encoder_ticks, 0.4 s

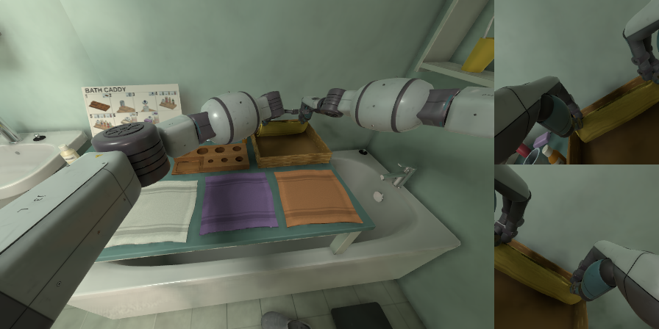R joints -52 133 67 75 43 -26 66, 1026 -368 110, 39 0 -92, 92 1 39, 0, tips 22 46 154, 29 64 155, 7 61 154. L joints 113 3 -87 59 24 -61 75, 1023 -171 112, 40 0 -92, -92 -1 -40, 0, tips 22 -47 153, 29 -66 155, 6 -63 154. Torso joints 368. Base. Head -6 41. Camera 240 -8 525, 75 -7 -66, -10 -100 0
1455,3561,2807,2896,2540,1751,2798,0,22,46,154,29,64,155,7,61,154,3328,2078,1060,2725,2317,1357,2900,0,22,-47,153,29,-66,155,6,-63,154,368,0,0,2048,1983,2519

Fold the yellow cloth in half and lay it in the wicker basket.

1429,3520,2824,2963,2379,1737,2927,0,26,81,138,28,38,143,7,52,148,3309,2108,1045,2807,2249,1325,2962,0,26,-79,138,29,-42,144,7,-53,148,369,0,0,2048,1983,2519
